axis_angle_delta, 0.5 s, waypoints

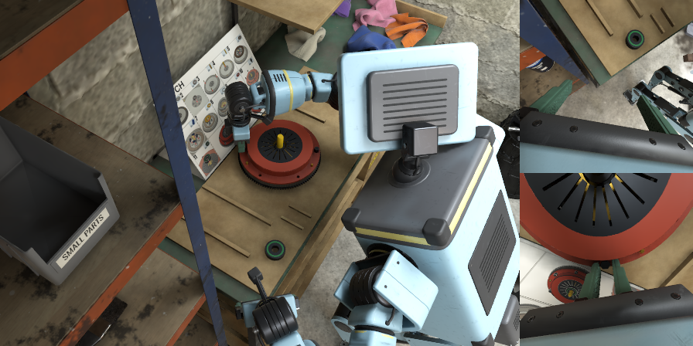R 640 -13 71, 0 0 -100, -65 76 0, 21. L 289 398 154, 33 -35 -88, -72 -70 0, 110. Base. Camera 89 724 1237, 31 -48 -82, -84 -55 0

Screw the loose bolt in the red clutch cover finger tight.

right position: -0.1 0.1 0.0; rotation: 0.00 0.00 1.00 20.3
left position: 0.0 0.0 0.0
